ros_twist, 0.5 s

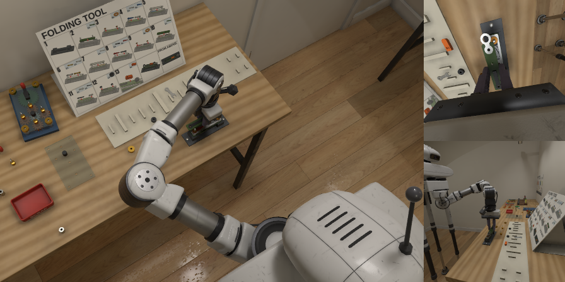R 707 -102 917, 0 0 -100, -100 -4 0, 21. Base. Camera 193 325 2143, 32 -30 -90, -52 -85 10

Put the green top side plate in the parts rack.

twist: {linear: {x: 0.104, y: 0.098, z: -0.009}, angular: {x: 0.00, y: 0.00, z: 0.00}}
gripper: {position: 0.016}
cmd_vel: {linear: {x: 0.000, y: 0.000}, angular: {z: 0.000}}
